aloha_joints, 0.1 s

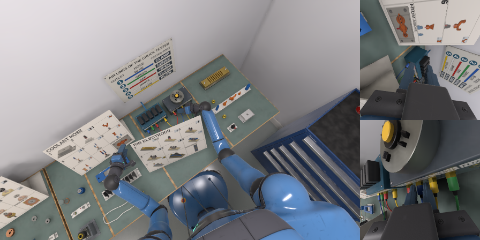R joints 4 23 78 39 -73 -5, 677 -119 49, 47 58 -67, 15 -80 -59, 17. L joints 26 4 127 37 -88 59, 544 296 189, 76 -29 -57, 55 -16 82, 27. Torso joints 652. Base. Camera 242 19 1157, 32 -9 -94, -41 -91 -5
[0.460, 0.074, 2.214, 0.646, -1.530, 1.027, 0.29, 0.066, 0.401, 1.359, 0.689, -1.274, -0.088, 0.18, 0.652, 0.000, 0.000, 0.000]

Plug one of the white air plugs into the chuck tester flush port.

[0.460, 0.074, 2.214, 0.646, -1.530, 1.027, 0.29, 0.066, 0.401, 1.360, 0.689, -1.274, -0.088, 0.33, 0.652, 0.000, 0.000, 0.000]
